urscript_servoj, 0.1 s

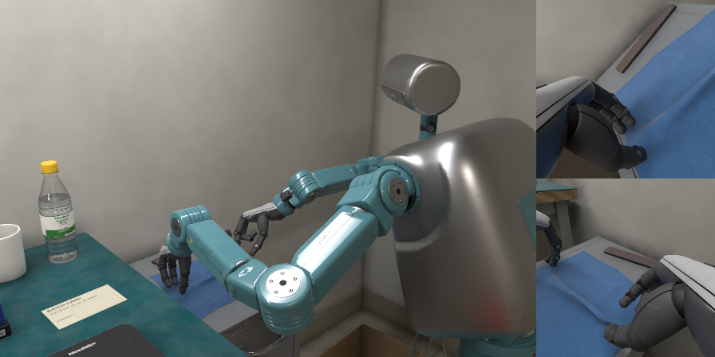R joints 99 -18 -85 76 35 -59 97, 534 306 54, -15 55 -82, 96 26 0, 17, tips 15 24 124, 15 69 125, 6 43 74. L joints 3 66 33 109 69 -65 3, 542 509 27, 0 1 -100, -100 4 0, 29, tips 15 -25 125, 21 -68 126, 4 -69 125. Torso joints 7. Camera -351 1026 631, 70 -64 -32, -67 -74 -1
servoj([1.7206, -0.3168, -1.4913, 1.3224, 0.6123, -1.0304, 1.6951]) # right
rq_move(211) # right
set_thumb([0.015, 0.024, 0.124]) # right
set_index([0.015, 0.069, 0.125]) # right
set_middle([0.006, 0.043, 0.074]) # right
servoj([0.0528, 1.1521, 0.5829, 1.8961, 1.2069, -1.1429, 0.0466]) # left
rq_move(179) # left
set_thumb([0.015, -0.025, 0.125]) # left
set_index([0.021, -0.068, 0.126]) # left
set_middle([0.004, -0.069, 0.125]) # left
set_torso([0.007])

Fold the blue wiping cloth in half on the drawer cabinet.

servoj([1.6955, -0.3542, -1.5092, 1.2433, 0.5945, -0.9835, 1.6843]) # right
set_thumb([0.015, 0.025, 0.124]) # right
set_middle([0.006, 0.043, 0.075]) # right
servoj([0.0527, 1.1517, 0.5845, 1.8965, 1.2076, -1.1437, 0.0461]) # left
